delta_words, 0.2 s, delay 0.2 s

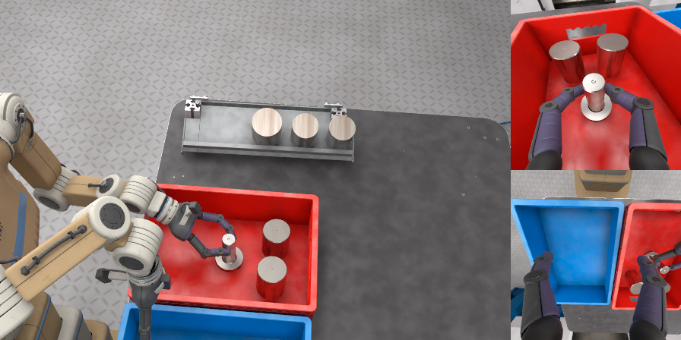R -173 1095 502, 0 100 0, 10 0 99, 126, tips 0 -74 146, 0 74 147. L -45 1245 733, 84 50 -23, -27 0 -96, 25, tips 0 19 146, 0 -22 146. Camera 1329, 1 80 61, 100 -2 0

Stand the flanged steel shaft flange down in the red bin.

R right 0 L up 1 away 1 close 4t500502500i500499500
